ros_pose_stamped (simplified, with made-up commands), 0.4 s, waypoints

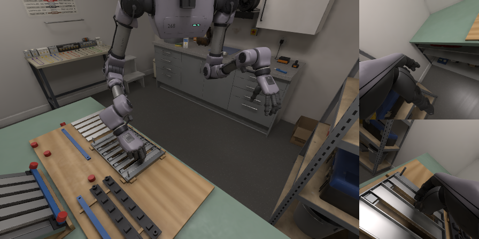R 388 -306 33, 14 8 -99, 82 55 16, 2, tips 15 40 123, 21 58 126, 5 57 126, -12 42 56, -28 40 50. L 411 260 214, 0 0 -100, -100 0 0, 96, tips 15 12 123, 26 -105 124, 5 -106 125, -16 -106 122, -40 -102 103. Base. Camera 933 -315 634, -76 27 -60, 32 95 2
right_pose: {position: {x: 0.3882, y: -0.3062, z: 0.0325}, orientation: {x: 0.468, y: 0.880, z: 0.069, w: 0.045}}
right_gripper: {position: 0.0019}
right_thumb: {thumb_x: 0.0154, thumb_y: 0.0404, thumb_z: 0.1234}
right_index: {index_x: 0.0214, index_y: 0.0576, index_z: 0.1256}
right_middle: {middle_x: 0.0050, middle_y: 0.0571, middle_z: 0.1257}
right_ring: {ring_x: -0.0117, ring_y: 0.0424, ring_z: 0.0557}
right_little: {little_x: -0.0278, little_y: 0.0403, little_z: 0.0504}
left_pose: {position: {x: 0.4106, y: 0.2604, z: 0.2139}, orientation: {x: -0.707, y: 0.707, z: 0.000, w: 0.000}}
left_gripper: {position: 0.0960}
left_thumb: {thumb_x: 0.0150, thumb_y: 0.0120, thumb_z: 0.1231}
left_index: {index_x: 0.0259, index_y: -0.1054, index_z: 0.1244}
left_middle: {middle_x: 0.0050, middle_y: -0.1062, middle_z: 0.1253}
left_ring: {ring_x: -0.0161, ring_y: -0.1063, ring_z: 0.1217}
left_little: {little_x: -0.0397, little_y: -0.1020, little_z: 0.1032}
base: {forward: 0.0000, left: 0.0000, turn_left: 0.000}

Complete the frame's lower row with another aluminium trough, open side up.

right_pose: {position: {x: 0.3882, y: -0.3062, z: 0.0425}, orientation: {x: 0.468, y: 0.880, z: 0.069, w: 0.044}}
right_gripper: {position: 0.0106}
right_thumb: {thumb_x: 0.0149, thumb_y: 0.0327, thumb_z: 0.1248}
right_index: {index_x: 0.0212, index_y: 0.0580, index_z: 0.1256}
right_middle: {middle_x: 0.0050, middle_y: 0.0574, middle_z: 0.1258}
right_ring: {ring_x: -0.0116, ring_y: 0.0424, ring_z: 0.0556}
right_little: {little_x: -0.0274, little_y: 0.0395, little_z: 0.0510}
left_pose: {position: {x: 0.4106, y: 0.2601, z: 0.2133}, orientation: {x: -0.707, y: 0.707, z: 0.000, w: 0.000}}
base: {forward: -0.0002, left: -0.0001, turn_left: 0.000}
